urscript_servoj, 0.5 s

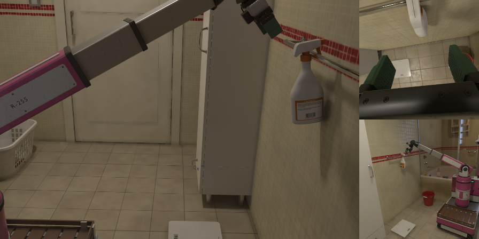R joints 71 117 163 213 -12 -80 17, 200 -889 1197, 0 -63 -77, -100 0 0, 92. Camera -891 -599 1302, 94 -2 -35, -1 -100 3
servoj([1.2444, 2.0471, 0.163, 0.213, -0.2079, -1.3920, 0.2956])
rq_move(6)

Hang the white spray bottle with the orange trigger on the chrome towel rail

servoj([1.2409, 2.0525, 0.162, 0.211, -0.2100, -1.3988, 0.2979])
